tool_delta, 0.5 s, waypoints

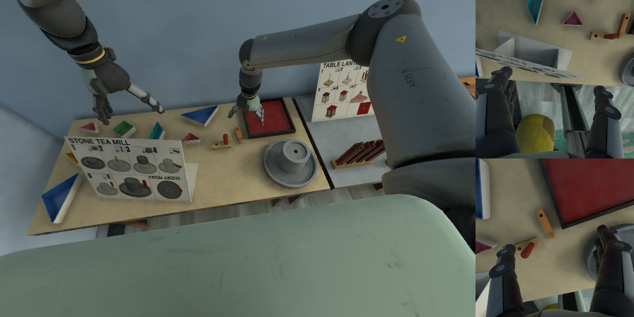R 40 577 527, -1 99 13, 99 3 -12, 126, tips 0 -76 145, 23 74 147, 0 74 147, -23 74 147. L -302 356 345, 0 100 0, 99 0 14, 126, tips 0 76 145, 23 -74 147, 0 -74 147, -23 -74 147. Base. Camera 1546, 0 88 48, 100 0 0

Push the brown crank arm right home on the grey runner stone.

R514462577504505463500t500500500i500500499m500500500r500499500 L500499500 B500500500
